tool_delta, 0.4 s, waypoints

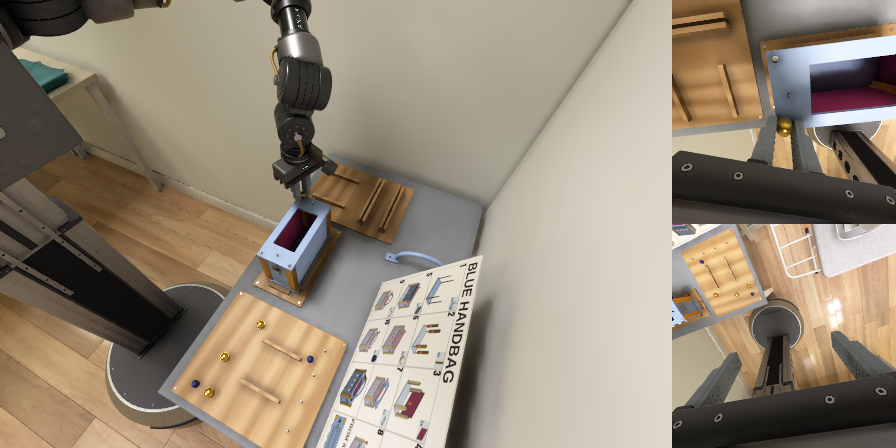R -399 219 4, 0 100 0, -53 0 -85, 110. L -73 586 505, 0 100 -1, -71 0 -70, 19. Camera 735, 2 82 57, 100 -2 0

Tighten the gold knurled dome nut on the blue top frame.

R500500500 L500500500501500607489
